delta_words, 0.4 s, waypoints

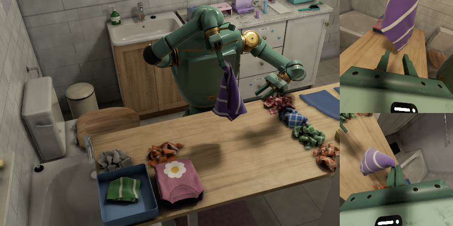R 170 765 1289, 26 74 -62, -4 -63 -78, 2. L 364 997 1373, -83 39 -39, -43 0 90, 36. Base. Camera 1243, -4 62 79, 100 7 0

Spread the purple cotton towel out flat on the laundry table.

R right 2 up 1 near 6 tipaway 6 cw 14 tipright 9 open 1 L right 0 B500500500
